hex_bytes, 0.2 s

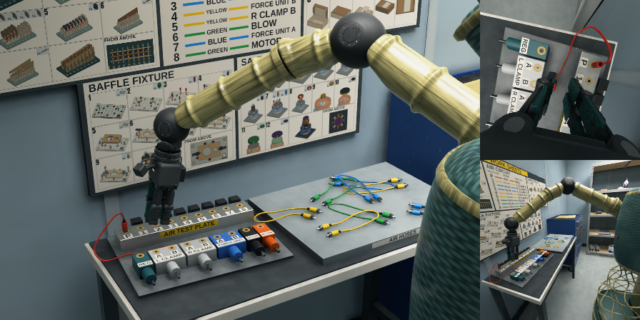R -217 816 1508, -20 98 -9, -38 0 92, 25. Base. Camera 931, -1 41 91, 100 2 0

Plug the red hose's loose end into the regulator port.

7F67B487B7FB6B183BC75800800800
